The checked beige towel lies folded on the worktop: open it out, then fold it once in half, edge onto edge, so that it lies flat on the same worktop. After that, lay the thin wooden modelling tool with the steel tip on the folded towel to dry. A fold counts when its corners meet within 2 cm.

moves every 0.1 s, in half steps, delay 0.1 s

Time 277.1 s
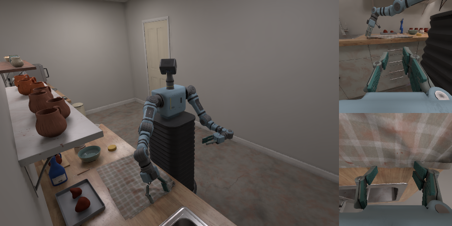C523 R480689425536589471573493568088e459634501 L563687546410500455455500590036e574674613

R509512504
R509514504500500500521
R509514504
R507510503
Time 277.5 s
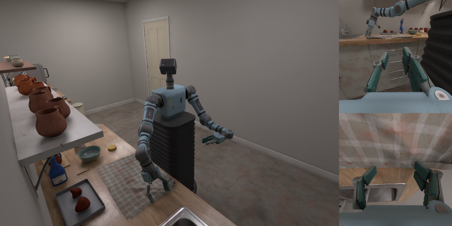C523 R481689426535589470573494568101e458638503 L564687546410500455455500590036e574674613

hold
hold
hold
hold
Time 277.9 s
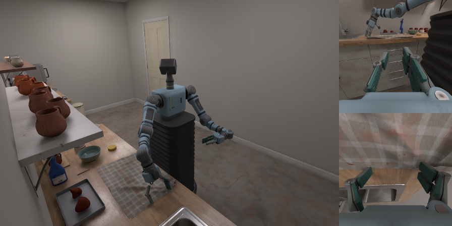C523 R482690426535589470573495568109e458639503 L563687545410500455455500590036e574674613

hold
R504506500500502500504
R506510501500504500507
R508510501
R507506499500504500500
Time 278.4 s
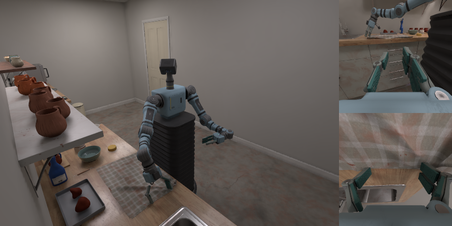C523 R483691426534589469574495567117e458641504 L563687545410500455455500590036e574674613

hold
hold
hold
hold
hold
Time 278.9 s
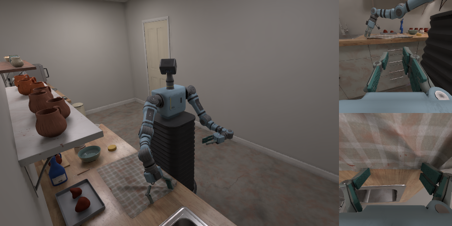C523 R484691426533589468575495566117e458641504 L563687546410500455455500590036e574674613

R500496500
R500488500
R501474498
R503464497
R509454491
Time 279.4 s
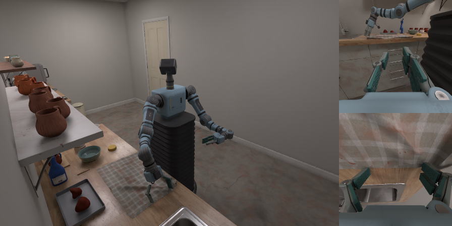C523 R484689426534589469575495566117e458641504 L564687545410500455455500590036e574674613

R513456486
R511470490
hold
hold
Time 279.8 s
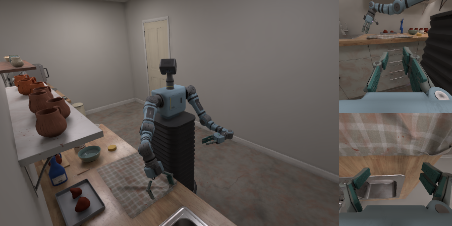C523 R485681424534589469575495566117e461634501 L564687545410500455455500590036e574674613

hold
hold
R500498500
R500490500e503486499 L500492500e500492500
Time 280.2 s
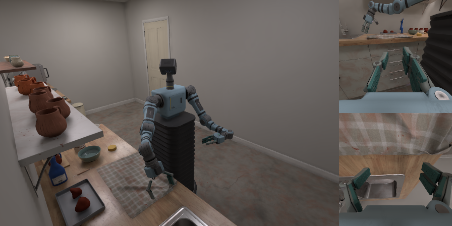C523 R486681424534589469575495566117e461634501 L563687545410500455455500590036e574674613

R500478500e501474498 L500478500e500480500
R500464500e500462500 L500464500e500464500
R499452502e500456500 L499452502e499458502
R499444502e500450500 L499444502e499456502
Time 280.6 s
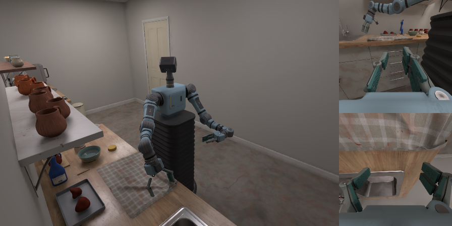C523 R486675423534589469575495566117e461630501 L564682545410500455455500590036e574670613

R499446502e500450500 L499446502e499456502
R499454502e500454500 L499454502e500454500
R500454500e500452500 L500454500e500452500
R500452500e500450500 L500452500e500452500
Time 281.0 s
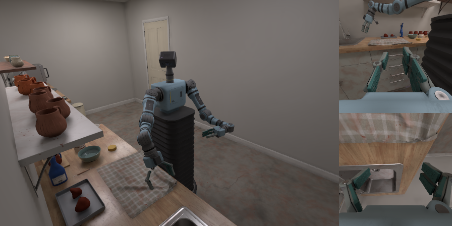C523 R485664424534589469575495566117e461620501 L563671545410500455455500590036e574661613

R499454502e500452500 L500454500e500454500
R501456503e500454500 L499454502e500454500
R501458503e500454500 L499456502e501452498
R500458500e502452501 L500458500e501450498
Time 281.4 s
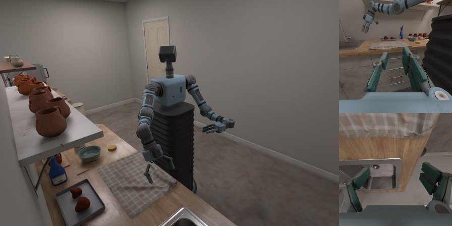C523 R486655424534589469575495566117e461611501 L563661545410500455455500590036e574651613

R500466500e502454501 L502468501e503450497
R500480500e502470501 L500480500e501468498
hold
hold
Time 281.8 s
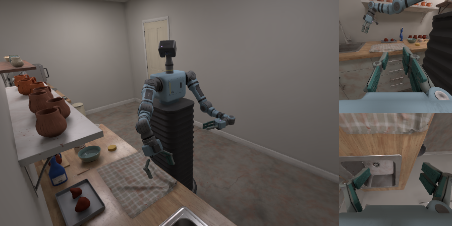C523 R486649424534589469575495566117e461602501 L563656545410500455455500590036e574642613

hold
hold
hold
R501504512503514499460
